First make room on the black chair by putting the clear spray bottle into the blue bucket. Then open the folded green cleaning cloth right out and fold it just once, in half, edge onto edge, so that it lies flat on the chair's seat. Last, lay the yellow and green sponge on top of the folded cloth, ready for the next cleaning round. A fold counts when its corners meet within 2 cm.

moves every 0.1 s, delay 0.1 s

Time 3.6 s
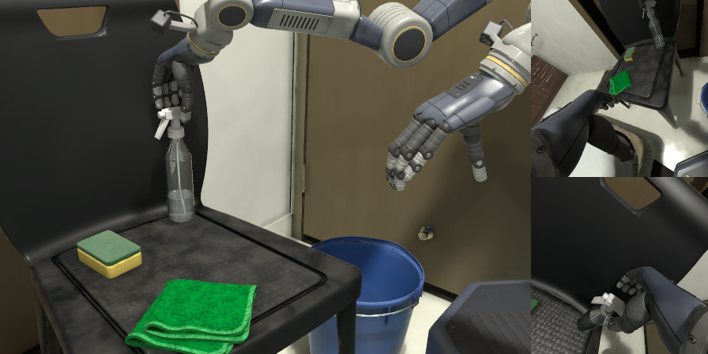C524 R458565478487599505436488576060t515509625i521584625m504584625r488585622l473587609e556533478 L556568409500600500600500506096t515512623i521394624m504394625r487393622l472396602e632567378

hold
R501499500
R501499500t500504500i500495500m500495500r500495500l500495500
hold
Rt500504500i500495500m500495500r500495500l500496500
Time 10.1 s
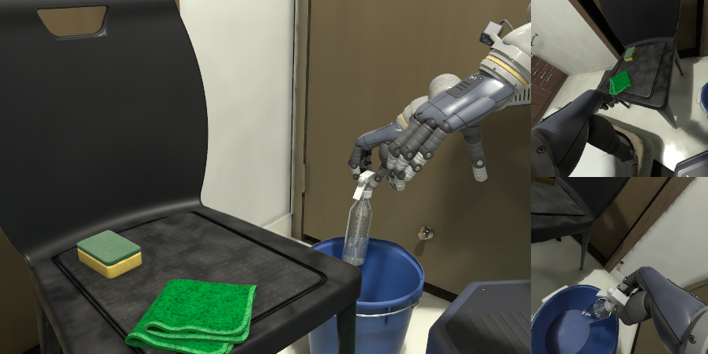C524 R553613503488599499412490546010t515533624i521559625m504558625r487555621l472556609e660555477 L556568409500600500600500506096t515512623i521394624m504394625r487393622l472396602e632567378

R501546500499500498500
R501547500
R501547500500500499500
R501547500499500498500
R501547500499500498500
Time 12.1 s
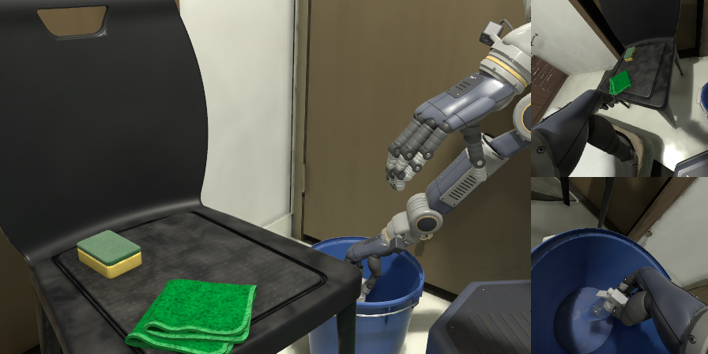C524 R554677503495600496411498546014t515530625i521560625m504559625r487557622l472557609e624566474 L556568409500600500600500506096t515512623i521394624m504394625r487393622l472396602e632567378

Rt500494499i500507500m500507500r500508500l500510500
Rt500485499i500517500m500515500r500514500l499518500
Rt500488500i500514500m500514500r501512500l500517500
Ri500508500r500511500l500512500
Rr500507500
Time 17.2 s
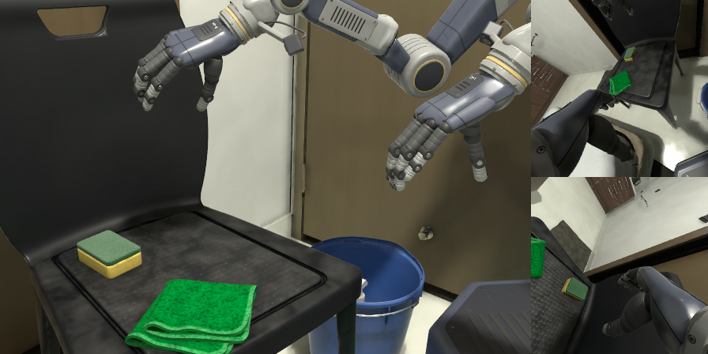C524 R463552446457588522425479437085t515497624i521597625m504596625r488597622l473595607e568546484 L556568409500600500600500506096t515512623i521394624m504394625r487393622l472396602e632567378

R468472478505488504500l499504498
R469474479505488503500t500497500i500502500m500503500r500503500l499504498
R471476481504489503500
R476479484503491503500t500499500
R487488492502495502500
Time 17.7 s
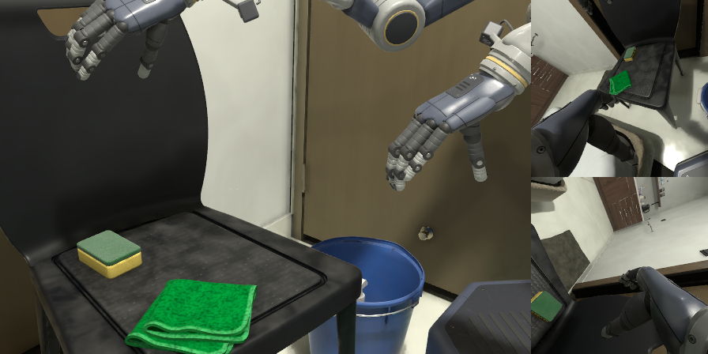C524 R444537434448583520441482421093t515493624i521600625m504600625r488601622l472600604e552525478 L556568409500600500600500506096t515512623i521394624m504394625r487393622l472396602e632567378

hold
hold
hold
hold
hold
R502501500
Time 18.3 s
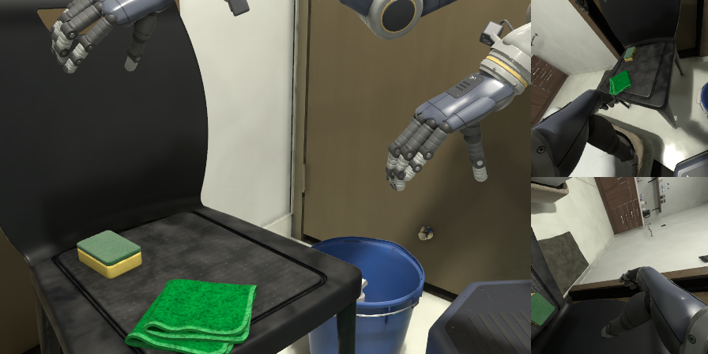C524 R442536433446582520444483419092t515493624i521600625m504600625r488601622l472600604e550519476 L556568409500600500600500506096t515512623i521394624m504394625r487393622l472396602e632567378

hold
hold
hold
L500499501
L499500504500502500500
L497501509500506499500
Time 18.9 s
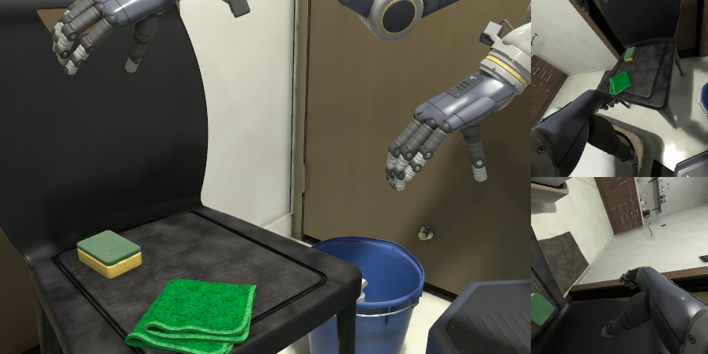C524 R443536433446582520444483419092t515493624i521600625m504600625r488601622l472600604e550520476 L556568409500600500600500506096t515512623i521394624m504394625r487393622l472396602e632567378

L494502514500510499500
L492503520499514498500
L490504524499518498500
L488504527499521498500
L486503529498524498500e469498500
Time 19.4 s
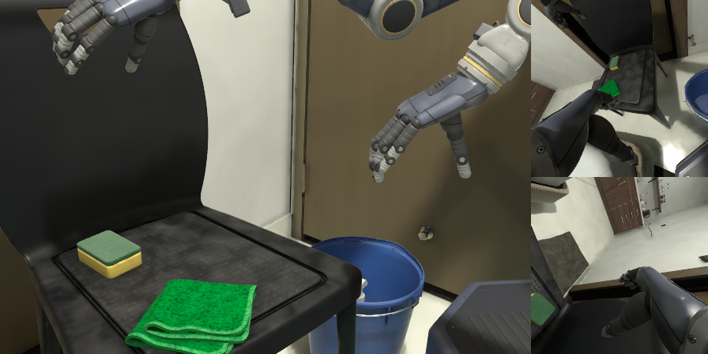C524 R443536433446582520444483419092t515493624i521600625m504600625r488601622l472600604e550520476 L552570418503600498599496484096t515512623i521394624m504394625r487393622l472396602e625567379

L485503530498527498500e464496497
L484503527498528498500e463494495
L484502525497530499500e462491494
L482502521497531499500e460487492
L481501515497531499500e459484488
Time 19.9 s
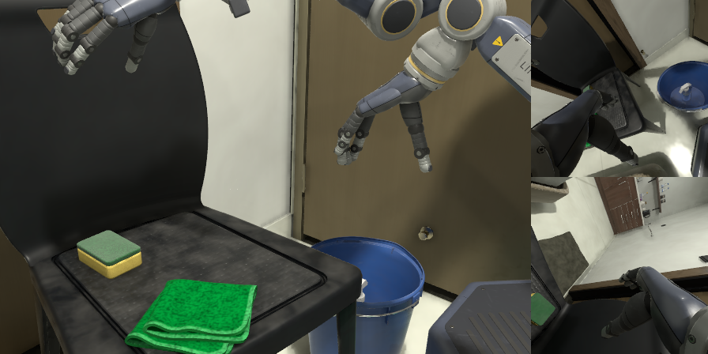C524 R442536433446582520444483419092t515493624i521600625m504600625r488601622l472600604e550520476 L544572433505599490577490437096t515512623i521394624m504394625r487393622l472396602e605564378

L479501507497531499500e458480484
L477500500497530498500e459476481
L475498492498528498500e461472479
L473496484499525498500e465468475
L471494477500521498500e468465473
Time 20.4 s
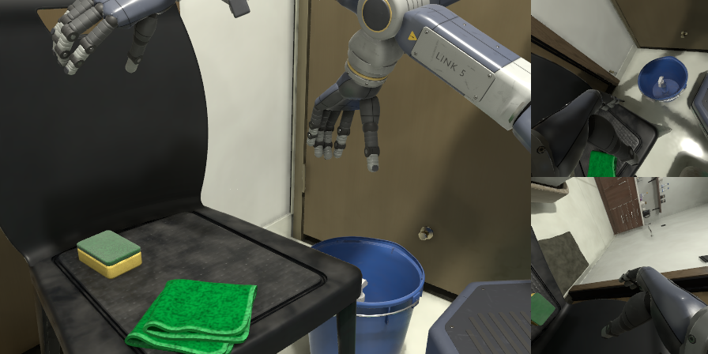C524 R442536433446582520444483419092t515493624i521600625m504600625r488601622l472600604e550520476 L531572436500598482529483406096t515512623i521394624m504394625r487393622l472396602e582552369

L470491471501518498500e473463472
L469487465503515499500e477461471
L467483461504512500500e482459471
L467480458505508501500e486459473
L468477456505505503500e490459474
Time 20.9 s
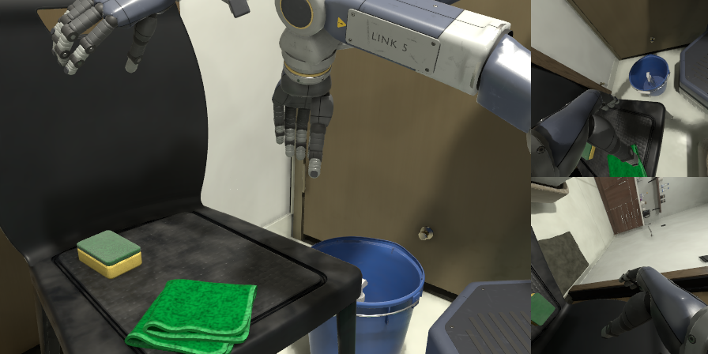C524 R442536433446582520444483419092t515493624i521600625m504600625r488601622l472600604e550520476 L513567419497599485496485401096t515512623i521394624m504394625r487393622l472396602e568531354

L469473455505503504500e495461476
L471471456505501505500e497463480
L473470457505500507500e499465482
L476470460505499508500e501468484
L480472463504498508500e502473487
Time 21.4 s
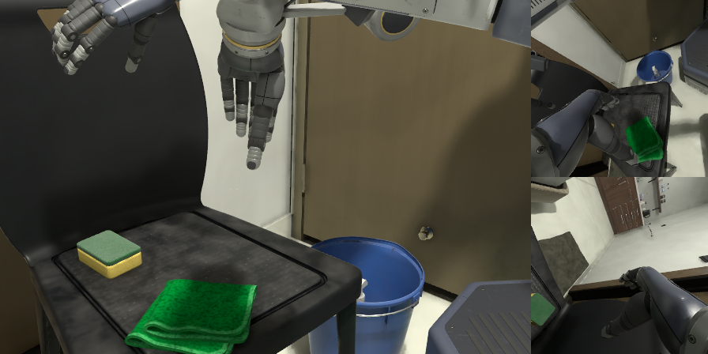C524 R442536433446582520444483419092t515493624i521600625m504600625r488601622l472600604e550520476 L495552395488599496492495400096t515512623i521394624m504394625r487393622l472396602e565509341

L483474468503498507500e503477491
R501499501 L487477474502498506500e502481494
L491482481501499505500e502485496
L495489487501499504500
L498494494
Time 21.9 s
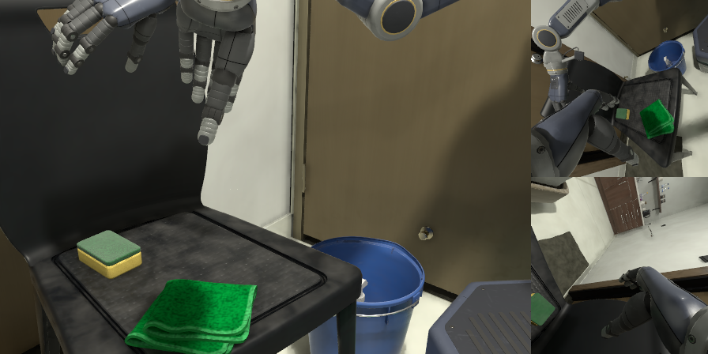C524 R442536433446582520444483419092t515493624i521600625m504600625r488601622l472600604e550520476 L486539378476597501495500400096t515512623i521394624m504394625r487393622l472396602e567497335

hold
hold
hold
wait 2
L502499502
hold
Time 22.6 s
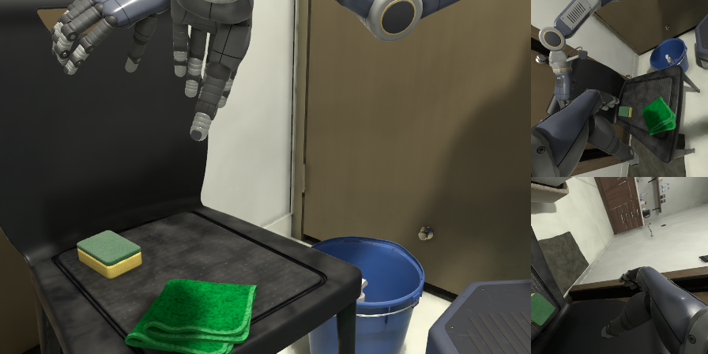C524 R442536433446582520444483419092t515493624i521600625m504600625r488601622l472600604e550520476 L485538377474597501496500400096t515512623i521394624m504394625r487393622l472396602e567497334

hold
hold
R501500501
R501503501e499501500 L501503501e499503502
R501508501e499506500 L501508501e499507502
R501512501e499512500 L501512500e498513502
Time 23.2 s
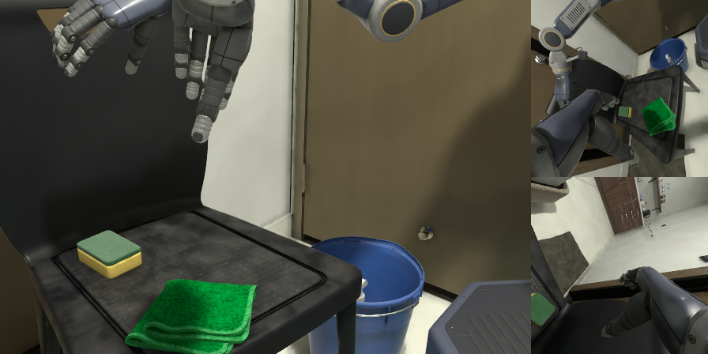C524 R442537433446582520444483419092t515493624i521600625m504600625r488601622l472600604e550520476 L485539377474597501496500400096t515512623i521394624m504394625r487393622l472396602e567497334

R501515500e499516499 L501515500e498517502
R501519500e500519499 L501519501e498521502
R501523501e500521499 L501523501e499524502
R501527501e501523499 L501527501e499526502
R501525501e501522499 L501525501e499524502
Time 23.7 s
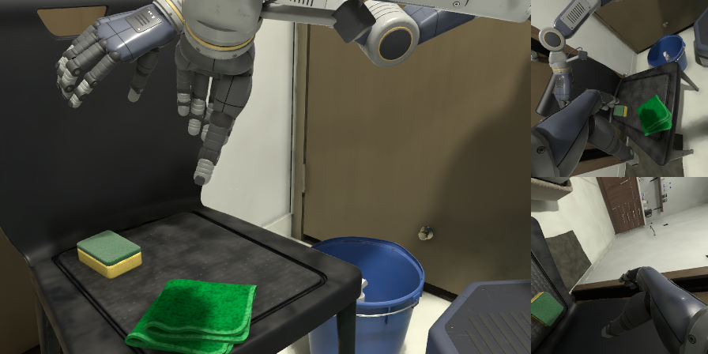C524 R442549433446582520444483419092t515493624i521600625m504600625r488601622l472600604e550531476 L485550377474597501496500400096t515512623i521394624m504394625r487393622l472396602e567507334

R502521500e500520499 L501521501e499522502
R502518500e500519500 L502519500e499521502
R501519501e499519500 L502519500e499521502
R500520501e499519499 L501520501e498521502
R501520501e500520499 L501521501e498522502
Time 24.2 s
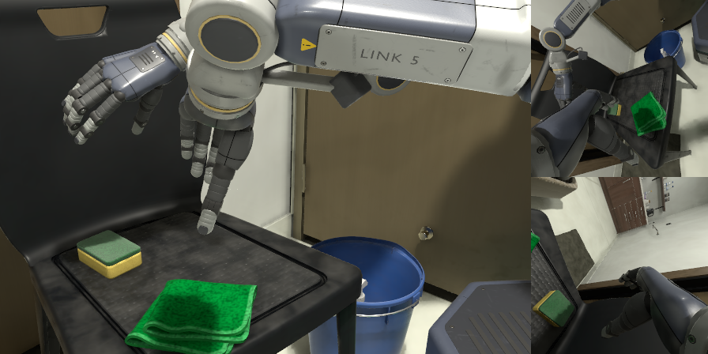C524 R442562433446582520444483419092t515493624i521600625m504600625r488601622l472600604e550543476 L485563377474597501496500400096t515512623i521394624m504394625r487393622l472396602e568520334

R501518500e500519499 L501519501e498521502
R501519501e500519499 L501519500e498521502
R501519501e500519499 L501519500e498520502
R501520500e500519500 L501520501e498520502
R501520500e500519500 L501520501e498521502
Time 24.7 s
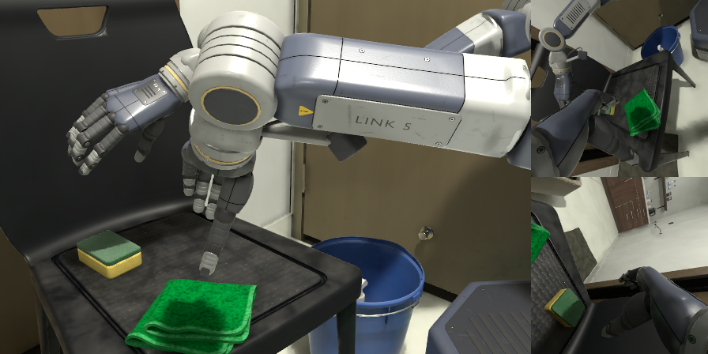C524 R442573433446582520444483419092t515493624i521600625m504600625r488601622l472600604e550555476 L485574377474597501496500400096t515512623i521394624m504394625r487393622l472396602e567531334

R501518501e500519499 L501518501e498520502
R501518501e500519499 L501518501e498520502
R501519500e500519500 L501519500e498520502
R501520501e500520500 L501520500e499521502
R501520501e500520499 L500520500e499522502
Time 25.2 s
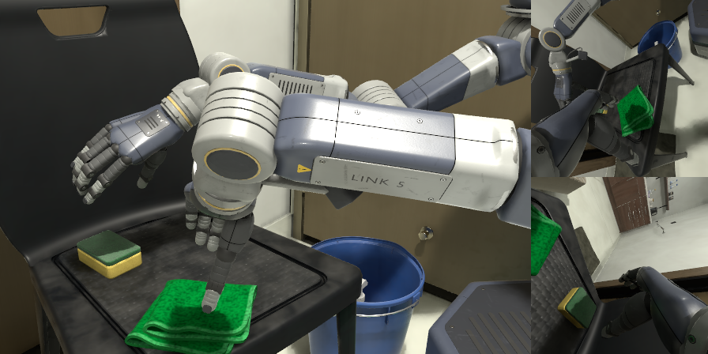C524 R442584433446582520444483419092t515493624i521600625m504600625r488601622l472600604e550566476 L485586377474597501496500400096t515512623i521394624m504394625r487393622l472396602e567543334

R501520501e500519499 L501520501e498521502
R501518500e500518499 L501518501e499519502
R501518500e500518500 L501518500e499520502
R501518500e499518500 L501518500e499520502
R501516501e499518500 L501517501e498518502
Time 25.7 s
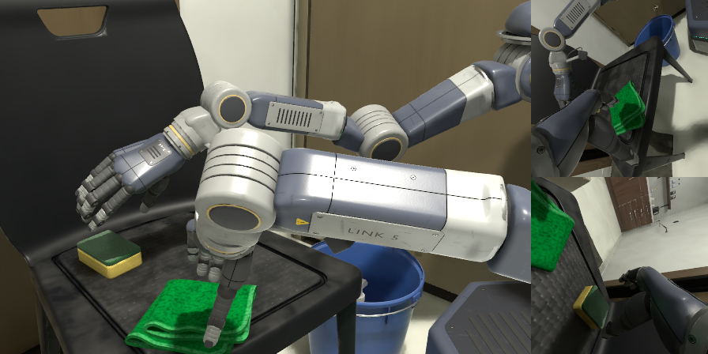C524 R443596433446582520444483419092t515493624i521600625m504600625r488601622l472600604e550577476 L485597377474597501496500400096t515512623i521394624m504394625r487393622l472396602e567554334

R501513501e499516499 L500513501e498516502
R501508501e499511499 L500508500e498511502
R501504500 L501503500e500506501
hold
hold
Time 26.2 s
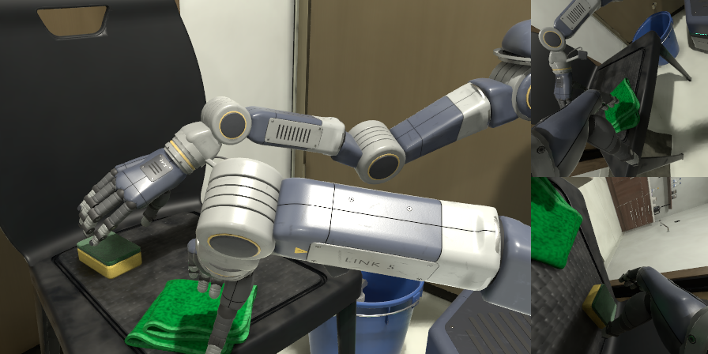C524 R442601433446582520444483419092t515493624i521600625m504600625r488601622l472600604e550584476 L485602377474597501496500400096t515512623i521394624m504394625r487393622l472396602e567561334

hold
hold
R500501501
R495507499
R491513498
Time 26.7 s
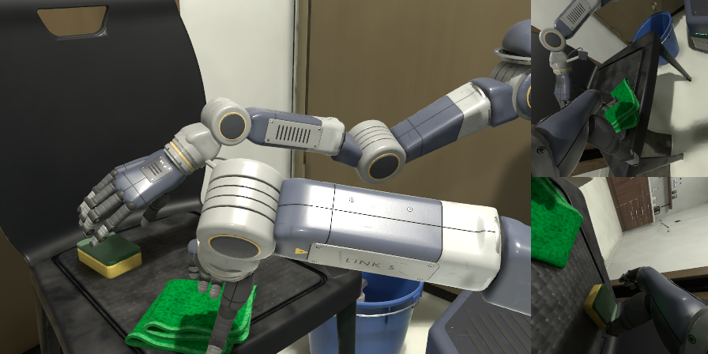C524 R442602433446582520444483419092t515493624i521600625m504600625r488601622l472600604e550584476 L485602377474597501496500400096t515512623i521394624m504394625r487393622l472396602e567561334

R491519497
R492522497
R495521499
R498516500
R501509500
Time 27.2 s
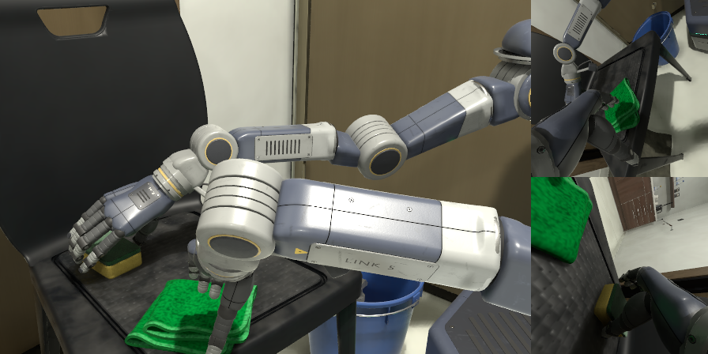C524 R437612432447582520444483419092t515493624i521600625m504600625r488601622l472600604e549581472 L485602377474597501496500400096t515512623i521394624m504394625r487393622l472396602e567561334

hold
Rt502501500
Rt503504500i500496500m500495500r500496500
Rt502512500i500488500m500487500r500489500l501494503
Rt502513501i500488500m500487501r500488500
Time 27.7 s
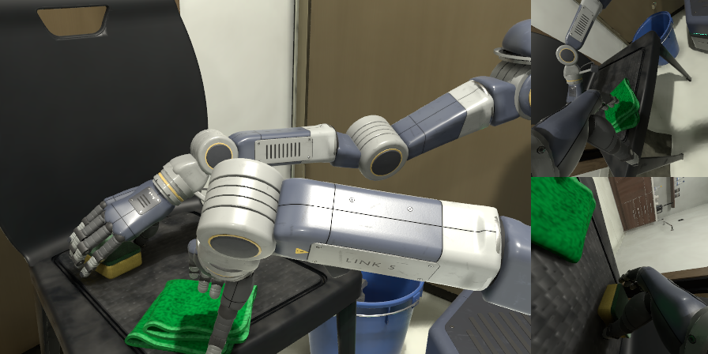C524 R437613432446582520444483419089t513493624i521597626m504597625r488598622l472600604e550581472 L485602377474597501496500400096t515512623i521394624m504394625r487393622l472396602e567561334

Rt503514501i500489500m500488501r500489500l500493503
Rt503513500i500488500m500488500r500488500l500490503
Rt503511500i500490500m500495500r500489500l500490502
Rt502511500i500495500m500494499r500495500l500493501
Rt502505501i500499500m500499500r500496500l500495500
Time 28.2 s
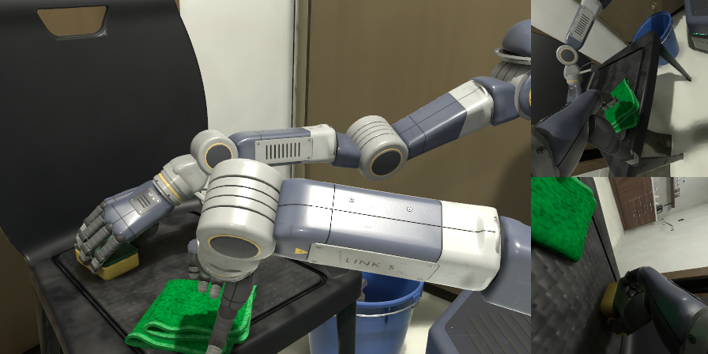C524 R437614432446582520444483419058t513508624i521581626m504581626r488579622l473585609e550581472 L485602377474597501496500400096t515512623i521394624m504394625r487393622l472396602e567561334

Rt503504500i500497499m500497499r500496500l500492500
Rt503508499i499494499m500496499
R502500501t503512499i499493499
R503493501i500493500m500496500r500497500l500497500
R505486501t502512500i500493500m500495500r500496500l500497500
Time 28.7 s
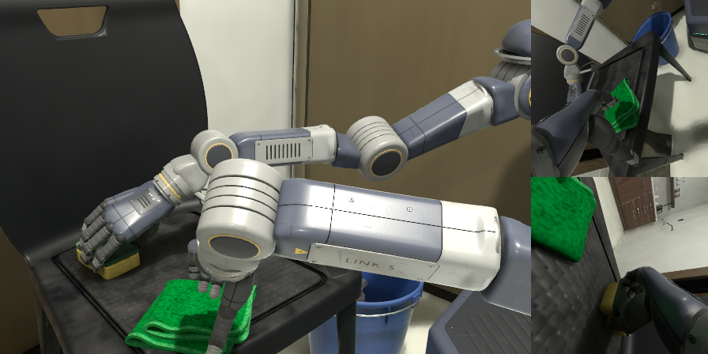C524 R438614432447582520444483419050t514513624i521578625m504578625r488575622l472576609e550581472 L485602377474597501496500400096t515512623i521394624m504394625r487393622l472396602e567561334

R505483502t501511499i500493499m500495499r500496500l500497500
R505485502t501511499i500492499m500495499r500496500l500497500
R503490502m500495500r500496500l500497500
Rt500508499i500495500l500497500
Rt500506500r500496499l500497500
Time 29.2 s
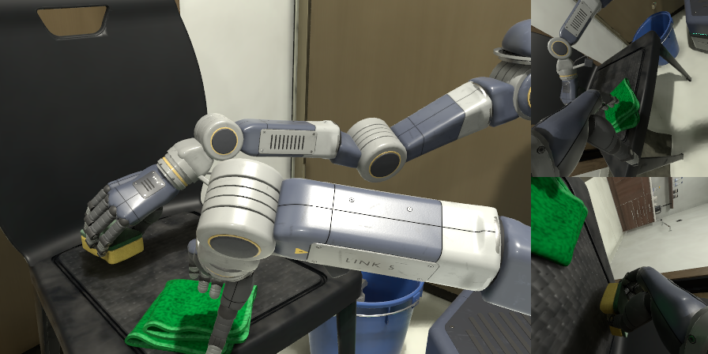C524 R439607432446582520444483419042t515516624i521574625m504573625r488571622l472571609e550583474 L485602377474597501496500400096t515512623i521394624m504394625r487393622l472396602e567561334

Rt500505500
R502499501t500504500i500497500l500498500
R508499508t500504500r500497500
R515500518
R521499526
